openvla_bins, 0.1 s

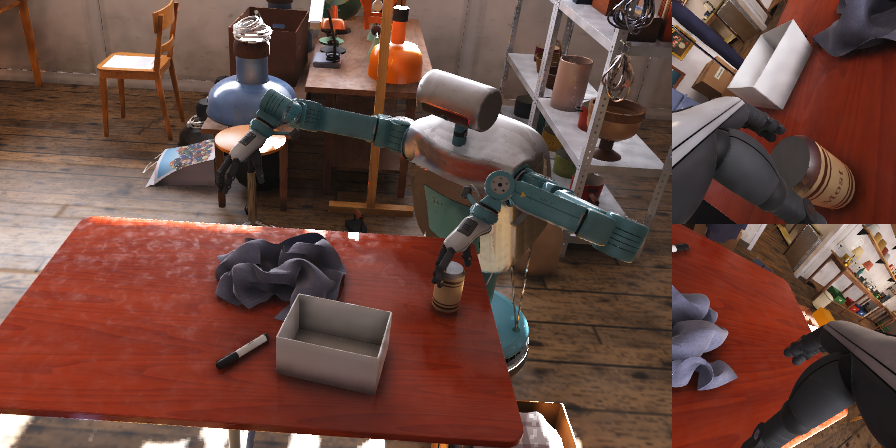R -242 -104 1622, -11 88 47, -73 25 -64, 96, tips 15 -12 123, 21 106 124, 4 106 125. L 272 109 1454, -5 85 52, 74 -32 59, 96, tips 15 11 124, 21 -103 125, 4 -104 125. Camera 1684, 5 -85 -52

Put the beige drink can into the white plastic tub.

128 128 128 128 128 128 255 128 128 128 128 128 128 128 128 128 128 133 131 128 128 128 255 128 128 128 128 128 128 128 128 128
